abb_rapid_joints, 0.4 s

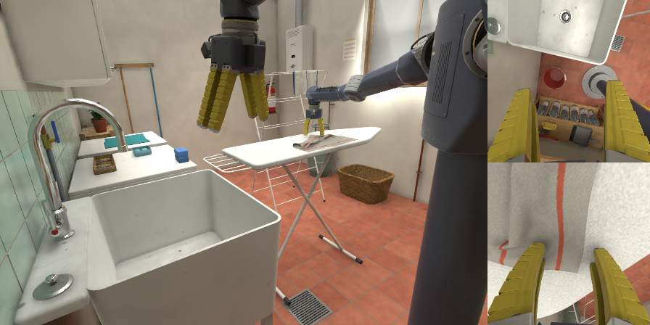R joints 57 60 -30 23 90 -106 -97, 476 -872 347, 0 1 -100, 100 -6 0, 78. L joints 120 55 -109 125 129 -95 76, 489 269 602, 15 -5 -99, -34 -94 0, 110. Camera 284 725 679, 37 -88 -30, -93 -37 -6
T_ROB_R: MoveAbsJ [57.1,60.4,-30.1,23.5,89.8,-105.9,-97.4], vmax, fine, tool0;
T_ROB_R: g_MoveTo 78.1;
T_ROB_L: MoveAbsJ [119.6,55.1,-108.6,124.9,129.2,-95.4,76.4], vmax, fine, tool0;
T_ROB_L: g_MoveTo 110.2;

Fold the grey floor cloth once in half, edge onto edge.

T_ROB_R: MoveAbsJ [55.4,60.1,-29.6,22.7,89.1,-103.2,-99.3], vmax, fine, tool0;
T_ROB_R: g_MoveTo 38.2;
T_ROB_L: MoveAbsJ [119.6,55.0,-108.5,125.0,129.2,-95.3,76.5], vmax, fine, tool0;
